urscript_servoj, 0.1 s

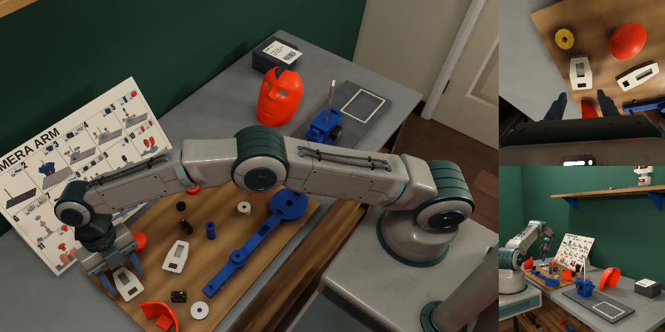R joints -40 66 7 46 10 81 52, 502 487 72, -34 6 -94, -19 -98 0, 58. Torso joints 501. Base. Camera 50 613 946, 39 -49 -78, -78 -63 0
servoj([-0.6937, 1.1434, 0.1226, 0.8042, 0.1733, 1.4111, 0.9008])
rq_move(121)
set_torso([0.501])
set_base([0.000, 0.000, 0.0000])

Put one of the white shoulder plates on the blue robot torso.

servoj([-0.6927, 1.1456, 0.1228, 0.8131, 0.1738, 1.3932, 0.8969])
set_base([0.000, 0.000, -0.0002])
